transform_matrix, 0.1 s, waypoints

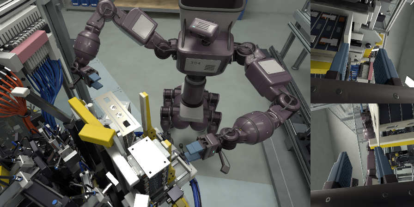R 504 -534 1114, 57 82 0, 0 0 -100, 41. L 827 -64 1095, 50 -87 0, 0 1 100, 44. Camera 1207 -138 1747, -68 -10 -72, -14 99 0
right matrix: 0.818 0.000 0.575 0.504 -0.575 0.001 0.818 -0.534 -0.001 -1.000 0.000 1.114; gripper: 0.041
left matrix: 0.866 0.001 0.499 0.827 0.499 0.006 -0.866 -0.064 -0.004 1.000 0.005 1.095; gripper: 0.044

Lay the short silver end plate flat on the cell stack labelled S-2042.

right matrix: 0.819 0.004 0.573 0.495 -0.573 -0.005 0.819 -0.545 0.006 -1.000 -0.002 1.138
left matrix: 0.867 0.002 0.498 0.819 0.498 0.009 -0.867 -0.051 -0.006 1.000 0.007 1.121
